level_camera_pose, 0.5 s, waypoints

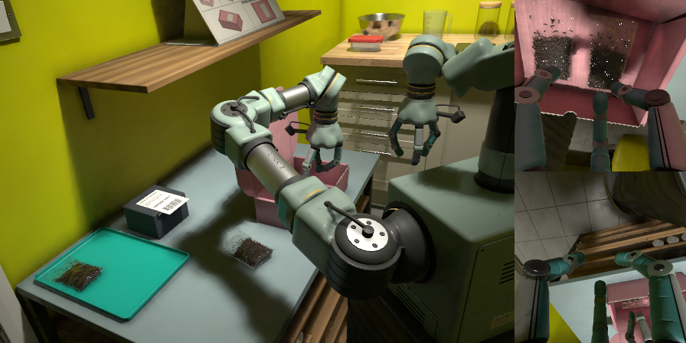R 347 470 899, -1 100 0, -95 -1 -31, 47, tips 0 -32 146, 27 16 146, -27 16 146. L 130 529 944, -5 100 2, -22 -3 97, 52, tips 0 25 147, 58 -33 149, 9 5 129. Base. Camera 1413, -4 48 88, 100 8 0
R587617475499600500405499469047t500500500i500500500m500500500 L533632486495600502478497597052t500500500i500500500m500500500 B500500500

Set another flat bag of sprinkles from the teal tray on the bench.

R587617475500600500405499469047t500499500 L533642488496600502478497597052t500500501m500501499
